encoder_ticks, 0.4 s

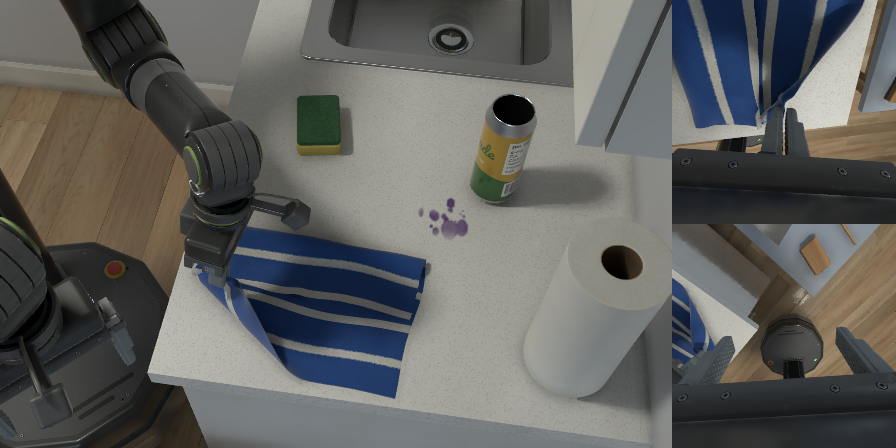R joints 53 -18 64 -6 -115 23, 600 14 1143, 0 0 -100, 0 -100 0, 110. L joints 15 8 92 19 -106 45, 487 226 976, 1 -17 -98, 61 -78 14, 3. Torso joints 945. Camera 972 49 1826, -45 33 -83, 60 80 0
2655,1847,2772,1978,742,2306,110,2224,2139,3100,2262,848,2557,3,945

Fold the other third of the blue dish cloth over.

2656,1849,2771,1979,743,2306,110,2077,2293,3228,2445,959,2567,5,945
